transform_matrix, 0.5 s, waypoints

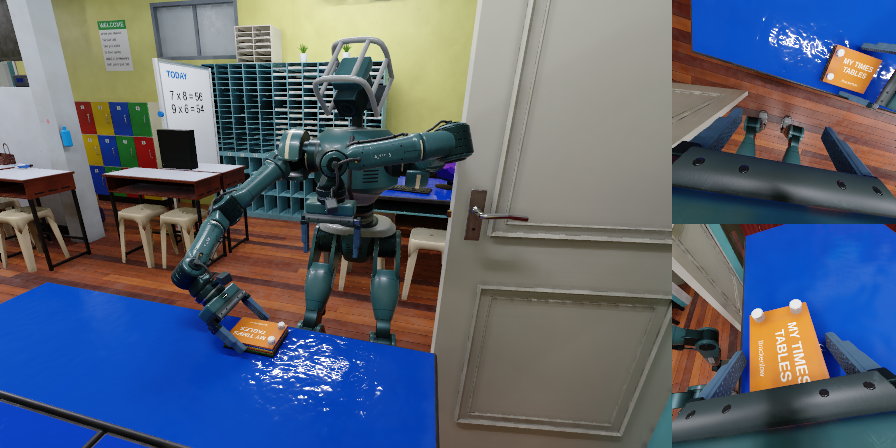R 577 -158 24, 4 77 -64, 100 -5 0, 110. L 480 11 215, 0 0 -100, 0 -100 0, 110. Base. Camera 1198 167 540, -92 -19 -33, -20 98 1
right matrix: 0.037 0.999 0.039 0.577 0.640 -0.054 0.767 -0.158 0.768 -0.003 -0.641 0.024; gripper: 0.110
left matrix: 1.000 0.000 0.000 0.480 0.000 -1.000 0.000 0.011 0.000 0.000 -1.000 0.215; gripper: 0.110
base: 0.000 0.000 0.000

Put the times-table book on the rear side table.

right gripper: 0.080
